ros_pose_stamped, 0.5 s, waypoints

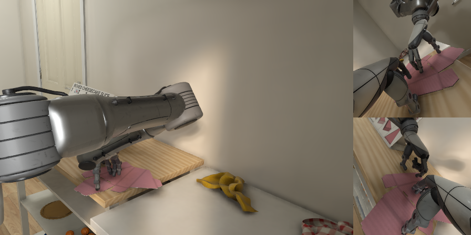R 570 84 18, 2 0 -100, 97 25 2, 98, tips 9 -5 134, 25 112 135, 7 106 137, -11 113 131. L 670 160 24, -2 -34 -94, 6 94 -34, 29, tips 15 -19 122, 17 -82 124, 7 -47 80, -11 -43 72. Base. Camera -103 -596 527, 84 48 -27, 51 -86 6
right_pose: {position: {x: 0.5698, y: 0.0837, z: 0.0183}, orientation: {x: 0.614, y: 0.789, z: 0.004, w: 0.007}}
right_gripper: {position: 0.0981}
right_thumb: {thumb_x: 0.0095, thumb_y: -0.0053, thumb_z: 0.1335}
right_index: {index_x: 0.0249, index_y: 0.1123, index_z: 0.1349}
right_middle: {middle_x: 0.0071, middle_y: 0.1058, middle_z: 0.1367}
right_ring: {ring_x: -0.0114, ring_y: 0.1131, ring_z: 0.1313}
left_pose: {position: {x: 0.6701, y: 0.1603, z: 0.0236}, orientation: {x: -0.030, y: -0.984, z: 0.174, w: 0.005}}
left_gripper: {position: 0.0293}
left_thumb: {thumb_x: 0.0145, thumb_y: -0.0190, thumb_z: 0.1220}
left_index: {index_x: 0.0168, index_y: -0.0821, index_z: 0.1237}
left_middle: {middle_x: 0.0067, middle_y: -0.0470, middle_z: 0.0803}
left_ring: {ring_x: -0.0107, ring_y: -0.0434, ring_z: 0.0716}
base: {forward: 0.0000, left: 0.0000, turn_left: 0.000}

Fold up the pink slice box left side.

right_pose: {position: {x: 0.5865, y: 0.1122, z: 0.0199}, orientation: {x: 0.753, y: 0.658, z: 0.003, w: 0.008}}
right_gripper: {position: 0.1037}
right_thumb: {thumb_x: 0.0085, thumb_y: -0.0094, thumb_z: 0.1332}
right_index: {index_x: 0.0249, index_y: 0.1122, index_z: 0.1349}
right_middle: {middle_x: 0.0063, middle_y: 0.1121, middle_z: 0.1352}
right_ring: {ring_x: -0.0114, ring_y: 0.1131, ring_z: 0.1314}
left_pose: {position: {x: 0.6696, y: 0.1610, z: 0.0238}, orientation: {x: -0.034, y: -0.985, z: 0.172, w: 0.006}}
left_gripper: {position: 0.0285}
left_thumb: {thumb_x: 0.0147, thumb_y: -0.0191, thumb_z: 0.1223}
left_index: {index_x: 0.0165, index_y: -0.0828, index_z: 0.1242}
left_middle: {middle_x: 0.0074, middle_y: -0.0470, middle_z: 0.0802}
left_ring: {ring_x: -0.0107, ring_y: -0.0432, ring_z: 0.0714}
base: {forward: -0.0001, left: -0.0002, turn_left: -0.001}
